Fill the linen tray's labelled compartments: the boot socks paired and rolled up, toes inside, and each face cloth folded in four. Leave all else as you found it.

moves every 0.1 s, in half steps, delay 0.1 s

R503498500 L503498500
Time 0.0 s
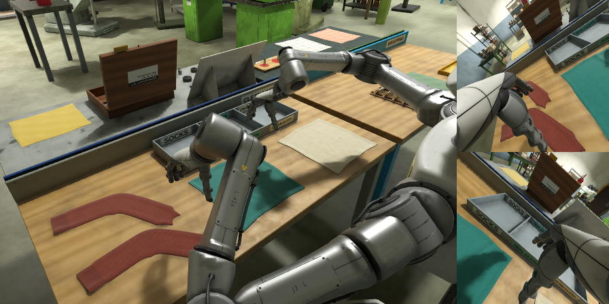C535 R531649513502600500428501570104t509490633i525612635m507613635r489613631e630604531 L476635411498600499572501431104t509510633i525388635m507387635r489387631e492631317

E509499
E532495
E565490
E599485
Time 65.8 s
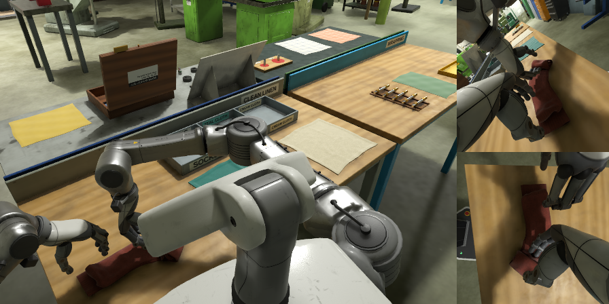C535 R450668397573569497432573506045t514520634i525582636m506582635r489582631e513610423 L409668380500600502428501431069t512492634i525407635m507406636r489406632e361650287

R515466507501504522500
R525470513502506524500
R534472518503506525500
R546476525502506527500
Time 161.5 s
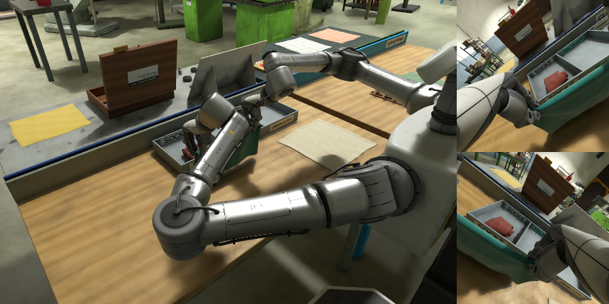C535 R519647504499600503437497578001t516535634i524551635m508552636r489551631e608603534 L474647469495600503563506423000t516463635i524448635m507447635r488448632e476622362

R487496518501500501500t502521493 L487494518t503477492
R494496511t502521493 L494496511t503477492
Rt502521493 L498496504501500501500t503477492
Rt502521493 Lt503477492
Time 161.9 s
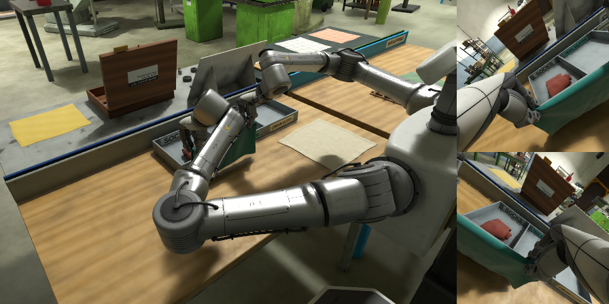C535 R516647508499600504437497578001t516535634i524551635m508552636r489551631e608603533 L471647473495600503563506423000t516463635i524448635m507447635r488448632e475622366

R503498500t502521493 Lt503477492
Rt502521493 Lt503477492
Rt502521493 Lt503477492
Rt502521493 Lt503477492
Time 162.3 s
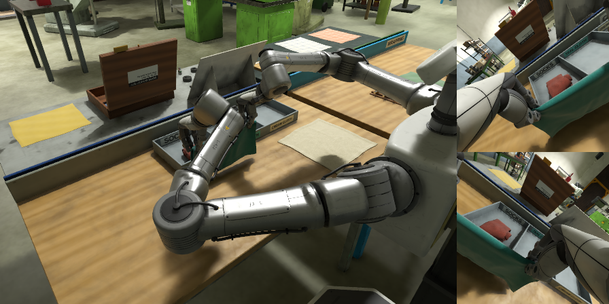C535 R516647508499600504437496578001t516535634i524551635m508552636r489551631e608603533 L471647473495600504563506423000t516463635i524448635m507447635r488448632e475622365

Rt502521493 L504498499t503477492
Rt502521493 Lt503477492
Rt502521493 Lt503477492
Rt502521493 L503498500t503477492
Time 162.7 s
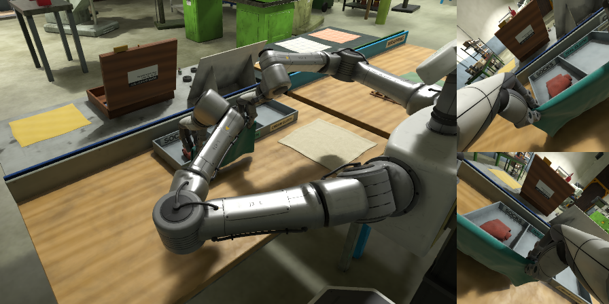C535 R516647508499600504437496578001t516535634i524551635m508552636r489551631e608603533 L471647473495600504563506423000t516463635i524448635m507447635r488448632e475622365

Rt502521493 Lt503477492
Rt502521493 Lt503477492
Rt502521493 Lt503477492
Rt502521493 Lt503477492
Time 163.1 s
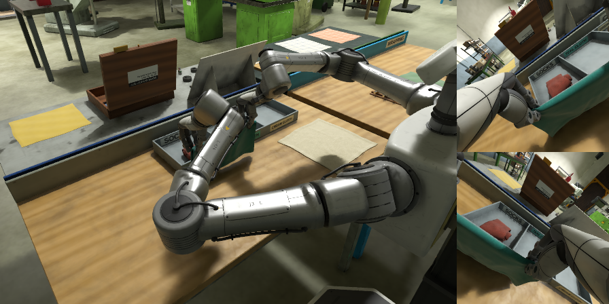C535 R516647508499600504437496578001t516535634i524551635m508552636r489551631e608603533 L471647473495600504563506423000t516463635i524448635m507447635r488448632e475622365

Rt502521493 Lt503477492
Rt502521493 Lt503477492
Rt502521493 Lt503477492
Rt502521493 Lt503477492
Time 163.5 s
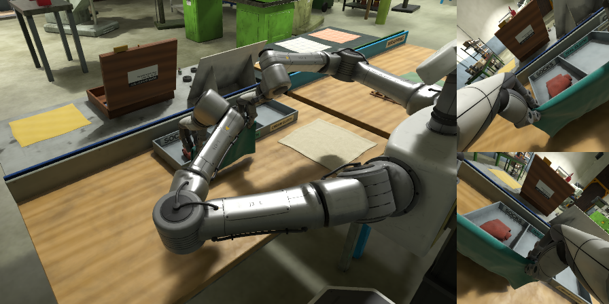C535 R516647508499600504437496578001t516535634i524551635m508552636r489551631e608603533 L471647473495600504563506423000t516463635i524448635m507447635r488448632e475622365

Rt502521493 Lt503477492
Rt502521493 Lt503477492
Rt502521493 Lt503477492
Rt502521493 Lt503477492
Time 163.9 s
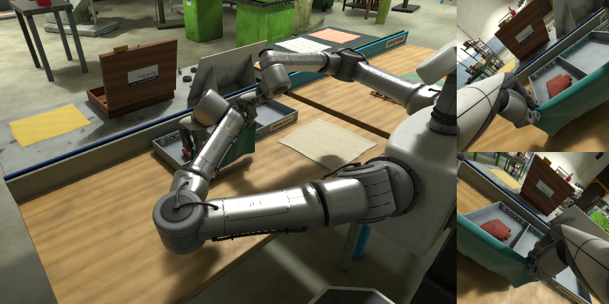C535 R516647508499600504437496578001t516535634i524551635m508552636r489551631e608603533 L471647473495600504563506423000t516463635i524448635m507447635r488448632e475622365

Rt502521493 Lt503477492
Rt502521493 Lt503477492
Rt502521493 Lt503477492
Rt502521493 Lt503477492
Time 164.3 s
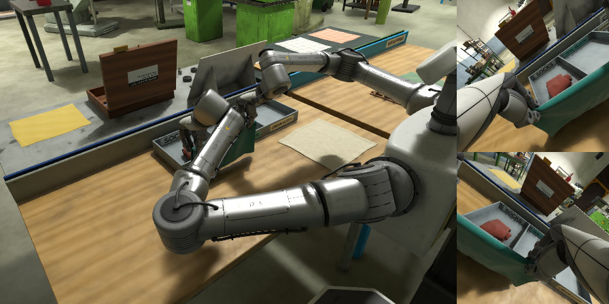C535 R516647508499600504437496578001t516535634i524551635m508552636r489551631e608603533 L471647473495600504563506423000t516463635i524448635m507447635r488448632e475622365

Rt502521493 Lt503477492
Rt502521493 Lt503477492
Rt502521493 Lt503477492
R501500501t502521493 L500498503t503477492
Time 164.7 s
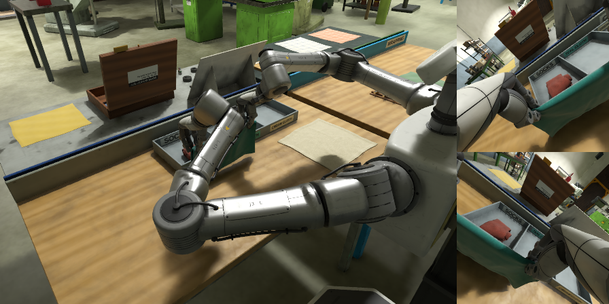C535 R516647508499600504437496578001t516535634i524551635m508552636r489551631e608603533 L471647473495600504563506423000t516463635i524448635m507447635r488448632e475622365

R495502510t502521493 L494502508t503477492
R490506515t502521493 L490506515t503477492
R490510515t502521493 L491508517t503477492
R494512511t502521493 L494510511t503477492
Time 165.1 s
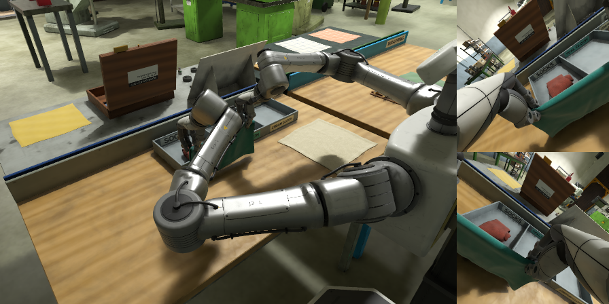C535 R514648510499600504437496578001t516535634i524551635m508552636r489551631e607604533 L469648475495600504563506423000t516463635i524448635m507447635r488448632e475623367

R503514503t502521493 L501514501t503477492
R510518493501500501500t502521493 L509518492501500501500t503477492
R515524486503500503500t502521493 L515524486503500503500t503477492
R517528484503500503500t502521493 L517526484t503477492
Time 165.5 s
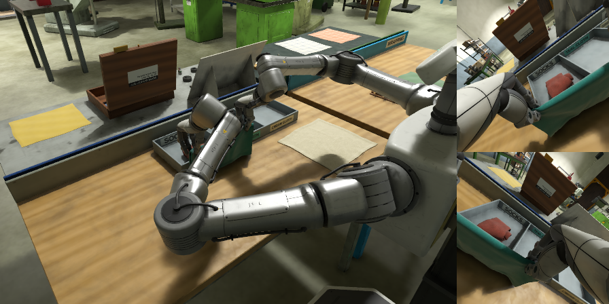C535 R514652510498600504437496578001t516535634i524551635m508552636r489551631e608606533 L469652475495600504563507423000t516463635i524448635m507447635r488448632e476625367

R517530484t502521493 L519528482501500501500t503477492
R517530484501500501500t502521493 L519526482501500501500t503477492
R520528481t502521493 L519526479501500501500t503477492
R522524477501500501500t502521493 L519526476501500501500t503477492
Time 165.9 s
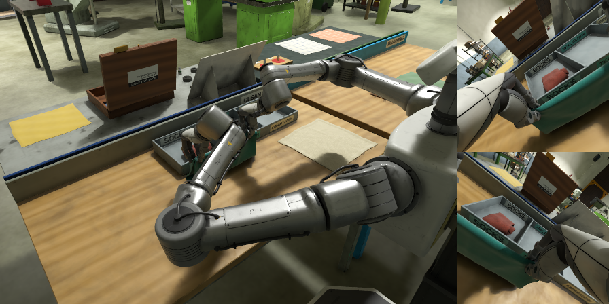C535 R517659507497600506437494578001t516535634i524551635m508552636r489551631e608609534 L473658472493600506563509423000t516463635i524448635m507447635r488448632e476628363

R522524477501500501500t502521493 L522526477501500501500t503477492
R522524477501500501500t502521493 L522526477501500501500t503477492
R523526478501500501500t502521493 L522524477501500501500t503477492
R523526478t502521493e500522500 L522524477501500501500t503477492
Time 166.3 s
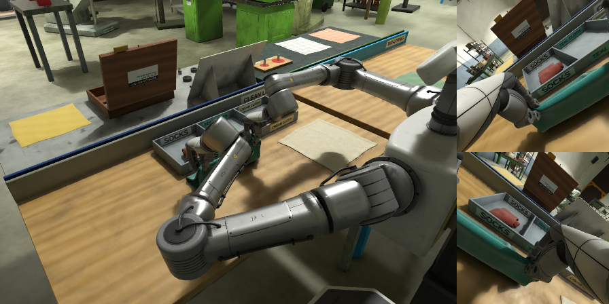C535 R521664502496600507437492578001t516535634i524551635m508552636r489551631e608612534 L476663467492599507563510423000t516463635i524448635m507447635r488448632e478631358

R522524477501500501500t502521493e499526499 L523524475t503477492
R522524477t502521493 L522524477t503477492
R520522478t502521493 L522522479501500501500t503477492
R522524479t502521493 L522524479t503477492
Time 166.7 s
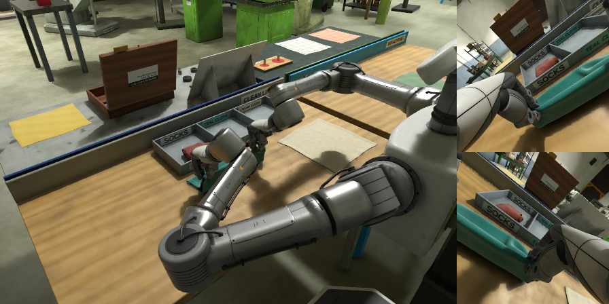C535 R525669498495600508438491578001t516535634i524551635m508552636r489551631e609616534 L480669462492599508563511423000t516463635i524448635m507447635r488448632e479633352

R522522479503500500500t502521493 L519522479t503477492
R520520481t502521493 L519520479t503477492
R518518481t502520493 L518518481t503477492
R516518482t502520493 L516518482t503477492
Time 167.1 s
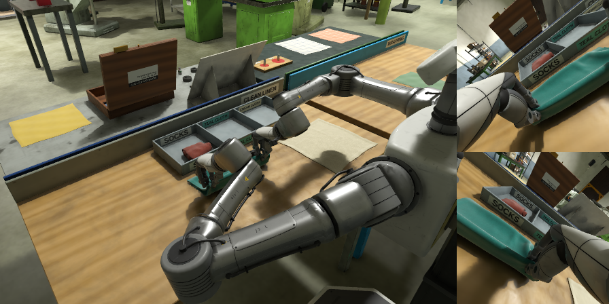C535 R528674494495599509438490577001t516535634i524551635m508552636r489551631e608618534 L484673458491599508563512423000t516463635i524448635m507447635r488448632e481636348

R515516483t502521493 L516516485501500501500t503477492
R513514485t502521493 L515514486t503477492e505504487
R512512486t502520493 L513512488t503477492
R512510489t502521493 L510510490t503477492
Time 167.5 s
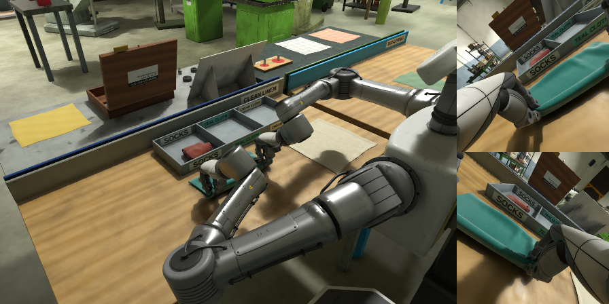C535 R531678490495599509438490577001t516535634i524551635m508552636r489551631e607621533 L486677455490599509563513423000t516463635i524448635m507447635r488448632e483637345

Rt502521493 L507506493t503477492
Rt502521493 Lt503477492
Rt502521493 Lt503477492
R503500500501500501500t502521493 Lt503477492
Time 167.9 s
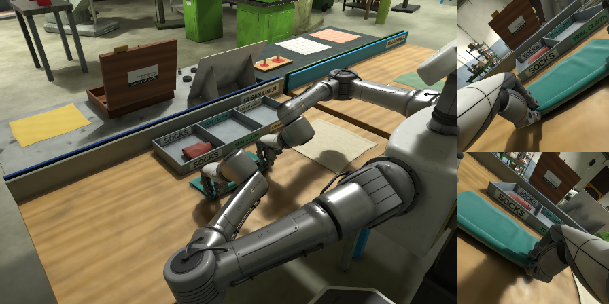C535 R532679489495599509438490577001t516535634i524551635m508552636r489551631e607622532 L487678454491599509563513423000t516463635i524448635m507447635r488448632e483638344

Rt502521493 Lt503477492
Rt502520493 Lt503477492
Rt502520493 Lt503477492
R503496500499500501500t502519494i498491496m498495497r500502501 Lt502479492i498510495m499504497r500499500
R504496499t500507497i501504500m499507499r500510501 L504496499t500492497i501495501m500493500r500488501
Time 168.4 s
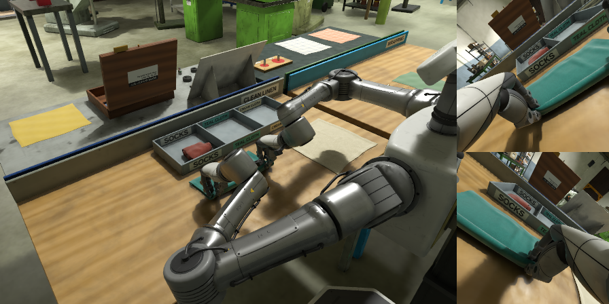C535 R532679489494599510438489577001t516535634i524551635m508552636r489551631e606622532 L487678454491599509563513423000t516463635i524448635m507447635r488448632e483638344

R506496497499500499500t498491500i502525503m500524501r500522502 L506496497499500499500t498510499i502477503m500482501r500476501
R506496495t497483501i501529501m500528501r500530500 L506496497t497518499i502472501m500472500r500473501
R506496495499500499500t497481501i500525499m500519499 L506496497499500499500t497520500i500474498m500477500r500484499
R506498495496500498500t498490500m500511499 L507496496499500499500t498511500i498486497r500490499
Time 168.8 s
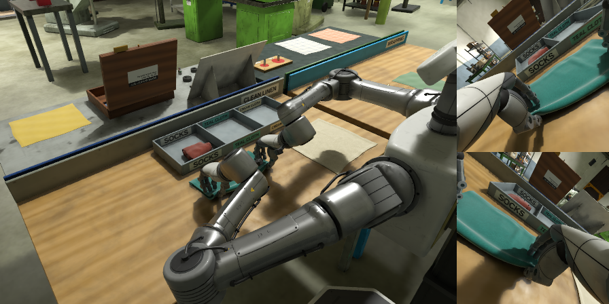C535 R532679489495599509437490577037t514524634i525576637m507577636r489578632e607622532 L488678453491599508563512423035t514476634i527426637m507424636r488423633e483637344

R506498497 L507496496497500500500i498494499m500496500r500495499
R506498497499500499500i500501500m500503500 L507498496497500500500
R504496496499500499500 L506498497499500499500
hold
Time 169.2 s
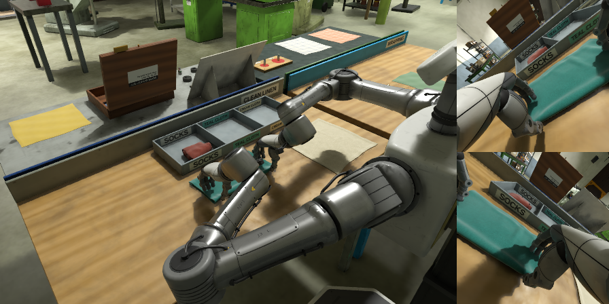C535 R533679488496600507437492578050t513518634i525584635m507584635r489584632e607622533 L489678452492599507563510423050t513482634i524416635m507416635r488416632e483637344

hold
hold
R503486500 L504486499499500499500
R503470500499500499500 L504474499496500498500
R506458500497500497500 L501464499496500498500
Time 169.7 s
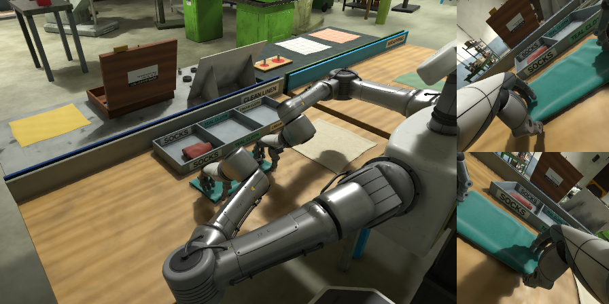C535 R533678488496600506437493578050t513518634i525584635m507584635r489584632e607621533 L489677452493600506563509423050t513482634i524416635m507416635r488416631e483636344

R504454502496500496500 L501460501497500497500
R504452504494500497500e506482503 L501458501497504497500
R508452509494500497500e512480510 L501456501496510498500
R515454516497500497500e518480513 L500456506496512498500
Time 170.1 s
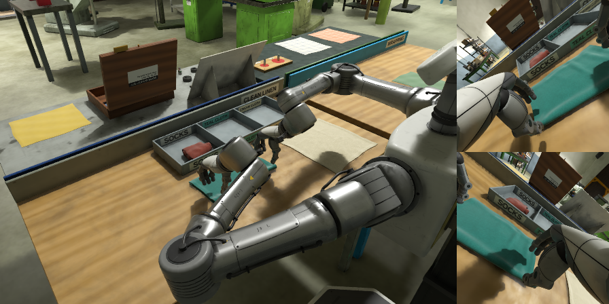C535 R533669488499600504437496578050t513518634i525584635m507584635r489584632e607616533 L489670452495600504562506422050t513482634i524416635m507416635r488416631e481630345

R519456523497500497500 L498458510496514496500
R523458528497500497500 L493458513497514497500
R529468528497500497500 L495468513497514497500
R526470528 L494472511497512500500
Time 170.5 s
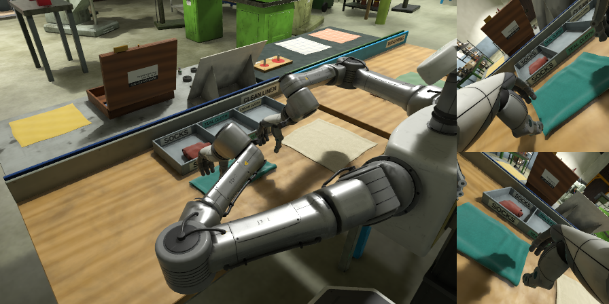C535 R537660492501600501437500578050t513518634i525584635m507584635r489584632e612611537 L488662454497600501554503416050t513482634i524416635m507416635r488416631e480622346

R523478525499500499500 L497476511499508499500
R517486515 L500486506499504499500
L501494501500502500500
L501498499
